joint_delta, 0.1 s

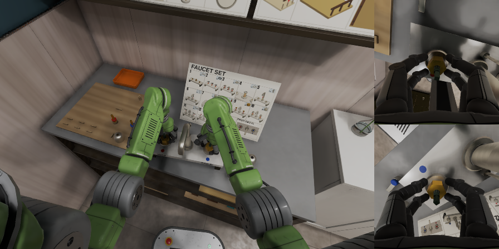R joints -20 -15 77 36 42 -122 15, 488 -52 902, 0 0 -100, 69 72 0, 33, tips 18 -24 147, 18 25 147, -18 24 146, -18 -24 147. L joints -6 -14 74 39 136 124 -120, 509 151 902, 0 0 -100, 12 -99 0, 33, tips 18 25 147, 18 -25 147, -18 -24 146, -18 24 146. Torso joints 767. Base. Head 6 55. Camera 105 8 1603, 57 6 -82, 10 -99 0

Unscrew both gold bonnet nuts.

R500502497501501499561501t500500500i500500500m500500500r500499500 L500496508492503494438499t500500500i500500500m500500500r500500500 T501 B500500500 E499500
